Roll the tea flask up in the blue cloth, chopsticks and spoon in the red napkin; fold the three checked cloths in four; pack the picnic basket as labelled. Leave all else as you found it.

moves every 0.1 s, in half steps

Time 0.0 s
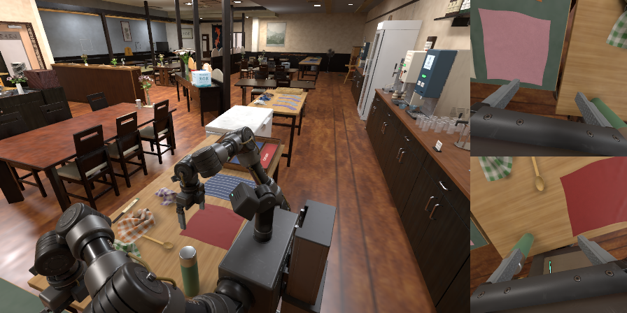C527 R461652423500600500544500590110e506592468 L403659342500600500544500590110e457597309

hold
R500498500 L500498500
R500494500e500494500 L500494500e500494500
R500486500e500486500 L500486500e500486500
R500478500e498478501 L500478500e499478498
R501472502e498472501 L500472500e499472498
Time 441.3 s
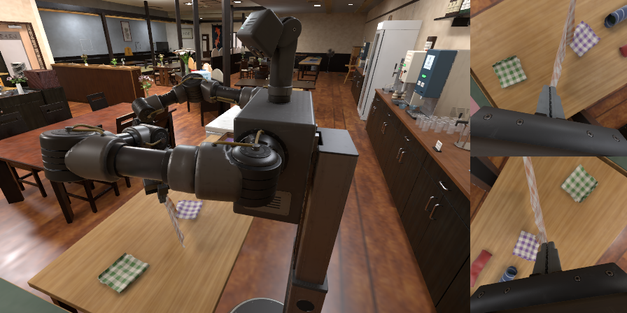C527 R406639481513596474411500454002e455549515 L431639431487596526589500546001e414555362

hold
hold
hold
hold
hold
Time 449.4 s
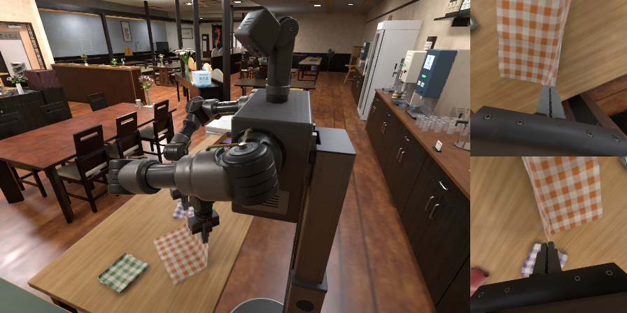C527 R442683472501600496413499450002e458576519 L471683423498600503587500549001e425587390

R472500487 L477502484
R485500496 L488502493
L497500499
hold
hold
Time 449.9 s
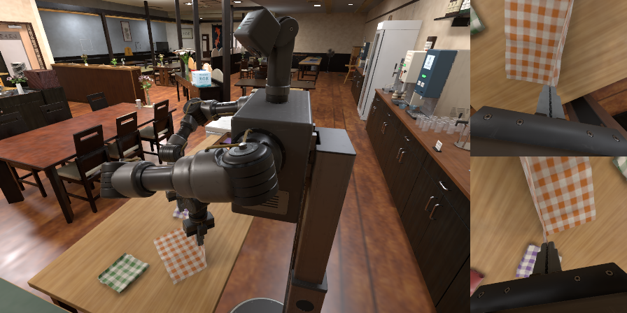C527 R438683470501600497413500450002e457576516 L466683420498600503587500549001e424586386

hold
R492500496 L498502494499498498500
R485502488501498502500 L495506489
R475504481501494502500e484496470 L489508483499496498500
R470504474503492501500 L484508477497494499500
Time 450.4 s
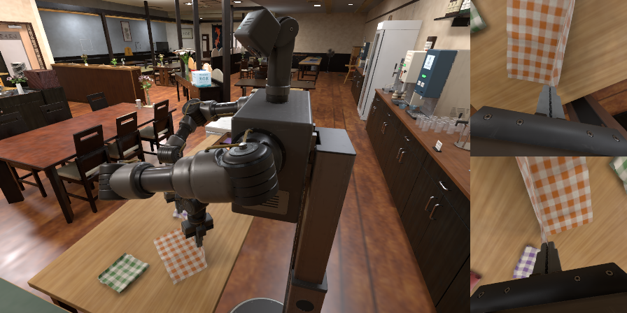C527 R435684467501600497414499449002e455576513 L465684418498600502586500551001e423587383

R468506471504492502500 L480508475496492498500
R469508468504494502500 L480508475498492497500
R470508470503494501500 L481508476499492498500
R468508471503492501500 L483508478497492499500
R468512474 L483512478497494499500
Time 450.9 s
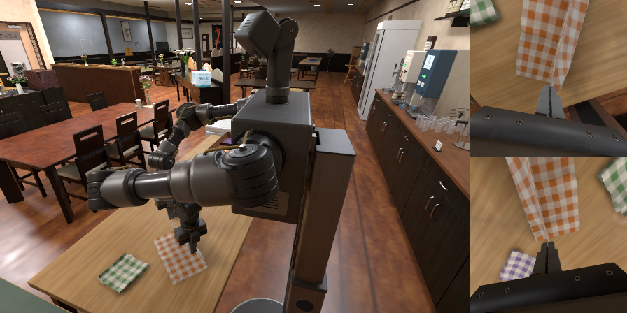C527 R427686459501600499418500443002e451578501 L460686412499600500582500557001e420588376

R471516476501496502500 L481516479499496498500
R474522479 L478522481e497526453
R473526482501498502500 L475526481e500530454
R473528482 L474528479e502522460
R476528482 L473528482
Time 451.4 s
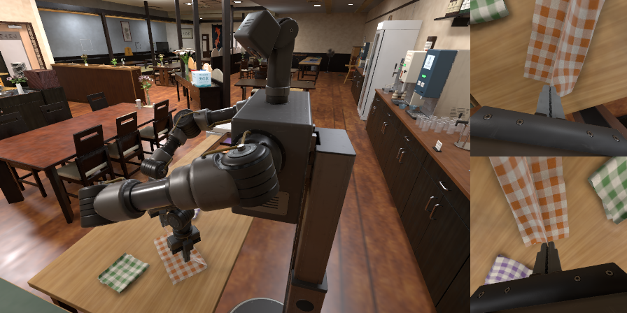C527 R420692453500600500419500441002e450583491 L454691407500600500581500558001e420592366

R478526486 L478530486
R480526489 L482530488
R482524491 L485528488
R484526491 L486526490
R486526493 L489526491
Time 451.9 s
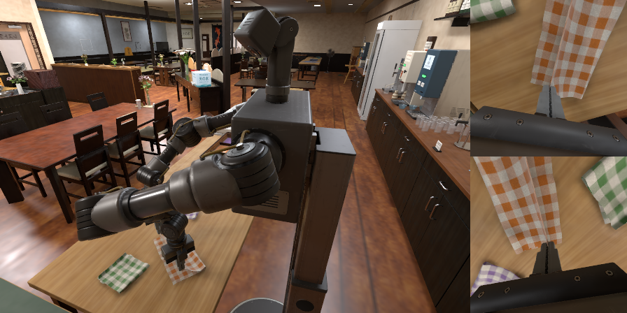C527 R415698450500600500419500441002e451589482 L449699403500600500581500558001e420596360

R486526493 L489526491
R488524493 L490524492
R489522495e510530479 L493522493
R493522497e512530482 L494522495
R494520499e512526482 L497522495
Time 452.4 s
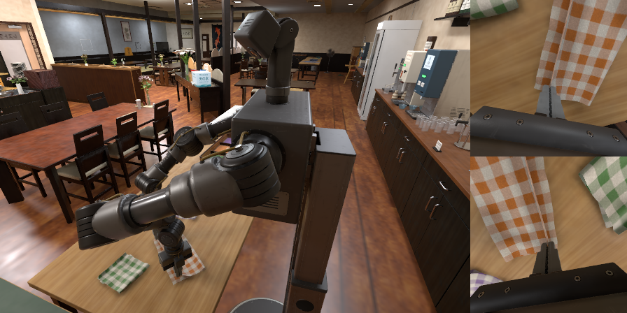C527 R413705448500600499419500441002e453597475 L447705402500600500581500558001e422600357

R494516499e509520482 L497518495
R497512499e508516487 L498512497
Re505510494 L499506498
R498502501
hold
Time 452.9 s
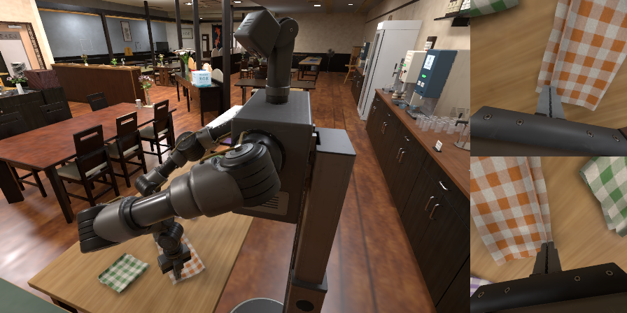C527 R412707448500600500419500441002e455600472 L446708401500600500581500558001e422601357

hold
hold
R497500499499500503506 L502502499500500500514
R496500498498500504511 L501502497500500500511
R494500499496500505500 L498502497
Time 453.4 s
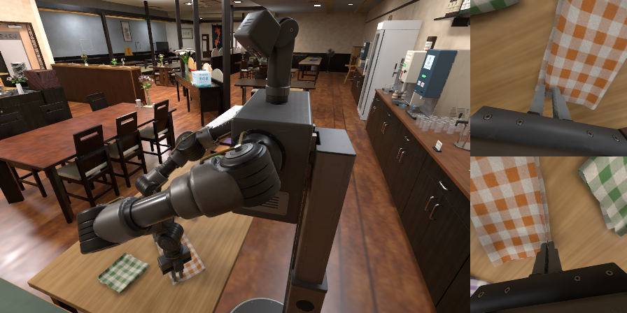C527 R411707447498600499419498441010e455600473 L446708400500600500581500558015e422601356

R497502495496500508516 L494500499500500500503
R497502495494500509500 L494500499
R496502493494500509500 L493500497500500500508
R492500496495500506500 L492500496
R490500492496500505503 L488502493
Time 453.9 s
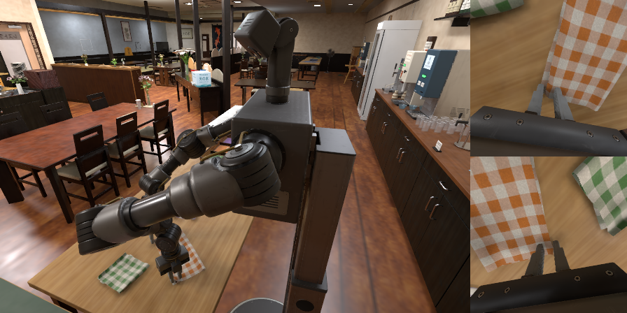C527 R410708446492599494419490442022e455600478 L444708400500600500581500558020e422601355

R487500492 L483502490
R487500487498500501505 L480500485500500500506e495488489
R488494489 L483494485
R492486491500500500504 L488486489500500500504
R494476499 L492476496
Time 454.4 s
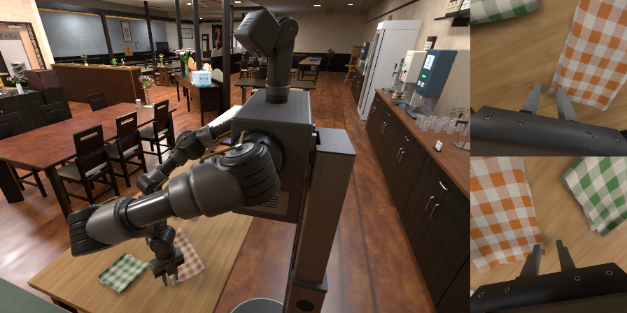C527 R407706444491599494419489442031e455600475 L440706396500600500581500558030e421598352

R499470498 L496470498
R506470501499506498500 L499472498500506500500
R515474497501514497500 L502476499500514500500
R525478495499524496500 L502480499501522502500
R534480494500530493500 L504486499501530502500
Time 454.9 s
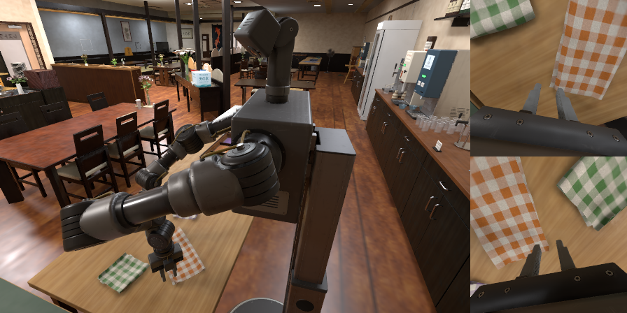C527 R411699443492600494413491452031e453596481 L440700396500600501587500548030e419594351

R538482491500532493500 L503488501501534502500
R537484490498532494500 L504488502503534501500
R538484491498534494500 L504488499502532499500e499500488
R538486491497532492500 L504488499500532500500e499502488
R537486490499532491500 L504488499501534502500e498494494
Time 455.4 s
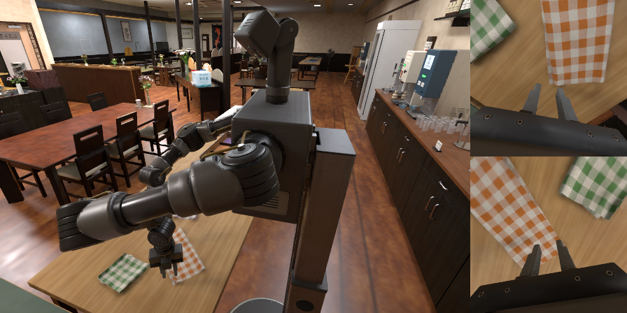C527 R420695441497600495402496479031e454596487 L441697396500600502598500520030e418592350

R538486491500534493500 L503488501503534501500e496486498
R541488486498534494500 L504492499503534501500e496486501
R547494480498534497500 L504494499502534499500e497490502
R547498473497534499500 L504496502500534500500
R547502470497534499500e509518506 L504500502502534499500
